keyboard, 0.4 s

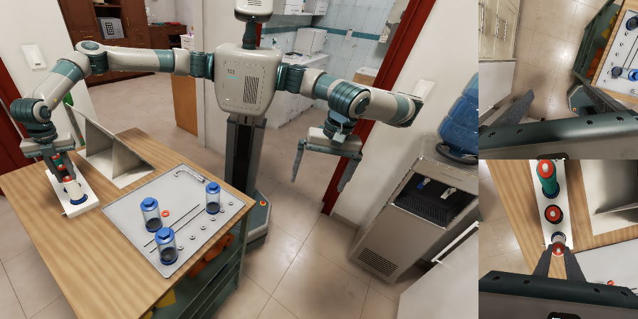R -589 575 602, 0 100 1, 88 0 48, 29. L 268 429 489, 0 100 0, -97 0 24, 128. Base. Camera 727, 5 60 80, 100 -8 0

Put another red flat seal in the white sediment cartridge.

R> d1 z15
